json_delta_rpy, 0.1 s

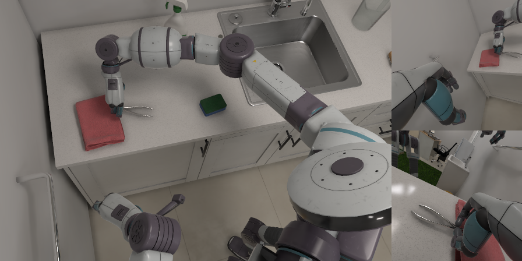R 805 -117 24, -5 6 -100, -53 85 8, 0, tips 24 43 134, 27 68 137, 9 55 80. L 501 249 305, -1 0 -100, -100 0 1, 60, tips 21 -18 153, 30 -98 155, 5 -98 154. Camera 322 365 1300, 13 -40 -91, -86 -50 10

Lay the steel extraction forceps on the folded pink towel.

{"right": {"position": {"x": 0.4, "y": 0.0, "z": -0.4}}, "left": {"position": {"x": 0.0, "y": -0.1, "z": 0.0}}}
